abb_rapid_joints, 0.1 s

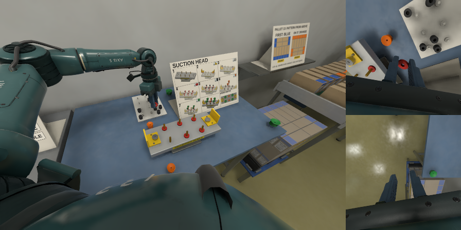R joints 120 73 -92 100 -76 115 -110, 391 -400 1162, 0 0 -100, 64 77 0, 29. L joints 99 42 -105 86 -75 83 128, 499 218 972, -11 -9 -99, 99 -6 -11, 22. Torso joints 410. Base. Head 15 46. Camera 107 21 1339, 67 18 -72, 26 -97 0
T_ROB_R: MoveAbsJ [120.0,72.7,-91.8,99.6,-75.7,114.7,-110.4], vmax, fine, tool0;
T_ROB_R: g_MoveTo 28.7;
T_ROB_L: MoveAbsJ [99.0,42.2,-104.7,86.2,-74.7,83.3,128.3], vmax, fine, tool0;
T_ROB_L: g_MoveTo 21.6;
Set_torso [410.1];
Set_base [0.0,0.0,0.0];
Set_head [15.0,46.0];

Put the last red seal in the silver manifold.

T_ROB_L: MoveAbsJ [99.7,43.9,-103.1,93.2,-73.1,84.2,125.1], vmax, fine, tool0;
T_ROB_L: g_MoveTo 0.5;
